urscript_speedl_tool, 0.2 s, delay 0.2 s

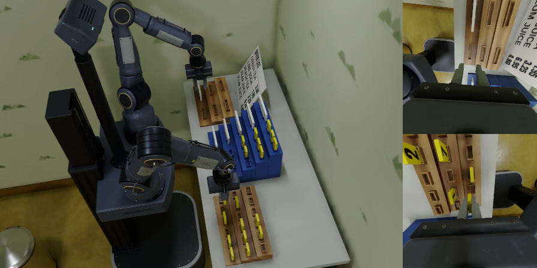R -18 1279 789, 0 100 0, -99 0 -13, 7. L -100 1186 1305, 0 100 0, 99 0 13, 28. Base. Camera 1370, -6 75 65, 100 8 0

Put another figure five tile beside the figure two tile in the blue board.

speedl(in_tool([-0.147, -0.135, -0.092, 0.00, 0.00, 0.00]), a=5) # right
rq_move(255) # right
speedl(in_tool([0.000, 0.002, 0.001, 0.00, 0.00, 0.00]), a=5) # left
rq_move(190) # left
set_base([0.000, 0.000, 0.00])
